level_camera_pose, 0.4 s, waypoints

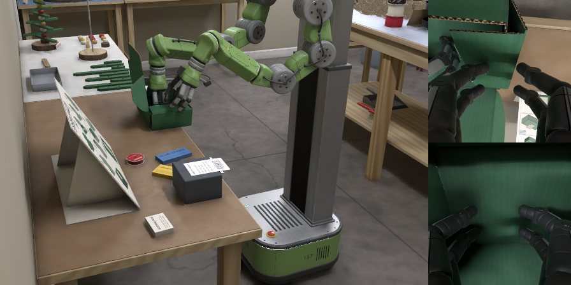R -223 716 1824, -7 100 -2, 36 1 -93, 54, tips 19 -37 146, 18 33 145, -18 36 147, -18 -37 146. L -143 638 1693, -52 84 -14, 37 7 -93, 35, tips 19 30 147, 18 -21 145, -18 -29 146, -18 29 146. Base. Camera 1574, 0 42 91, 100 -1 0
R444679706493600498536501407054t500500500i500500500m500500500r500500500 L464659673448584486537507407035t500500500i500500500m500500500r500500500 B500500500

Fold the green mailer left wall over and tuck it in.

R444682706493600498536501407057t500500501i500503502 L464660673449585485537506407047t500500499i500488502 B500500499
